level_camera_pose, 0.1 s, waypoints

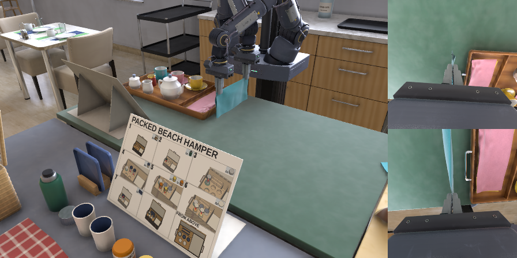R 225 546 1390, 1 100 0, -76 1 65, 2. L 90 546 1233, 0 100 0, -75 0 66, 2. Base. Camera 711, -2 51 86, 100 3 0
R556636598501600500424501565002 L522636558500600500425500566002 B500500500

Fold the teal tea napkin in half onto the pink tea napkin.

R550636607499600501424499565000 L516636568499600501424499565000
